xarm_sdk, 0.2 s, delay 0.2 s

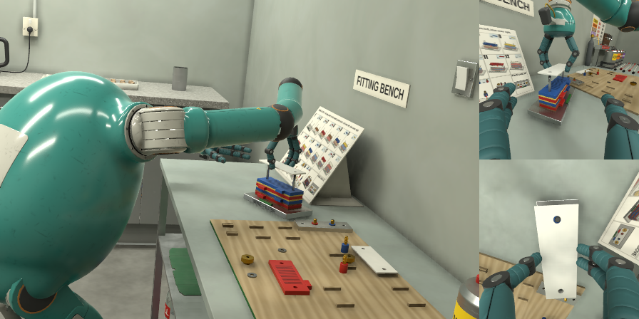R 657 -144 141, 0 0 -100, 99 -17 0, 51, tips 0 -35 145, 12 34 147, -12 34 147. L 621 19 129, 18 -98 -9, -98 -18 0, 126, tips 0 75 145, 12 -74 147, -12 -74 147. Base. Camera -782 -1230 583, 73 64 -24, 67 -73 11
right.set_servo_cartesian([656.9, -143.9, 141.3, 179.9, 0.1, 80.3])
right.set_gripper_position(345)
right.move_thumb(0.0, -34.5, 145.4)
right.move_index(11.5, 33.8, 146.7)
right.move_middle(-11.5, 33.7, 146.8)
left.set_servo_cartesian([620.7, 18.8, 129.0, -177.2, -85.0, -82.7])
left.set_gripper_position(850)
left.move_thumb(0.0, 75.1, 145.5)
left.move_index(11.5, -74.1, 146.5)
left.move_middle(-11.5, -74.1, 146.5)
base.move(0.0, 0.0, 0.0)

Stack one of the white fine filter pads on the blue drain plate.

right.set_servo_cartesian([656.8, -143.9, 136.3, 179.9, 0.1, 80.3])
right.set_gripper_position(246)
right.move_thumb(0.0, -24.8, 143.8)
right.move_index(11.5, 25.5, 145.6)
right.move_middle(-11.5, 25.4, 145.7)
base.move(0.1, -0.1, 0.0)
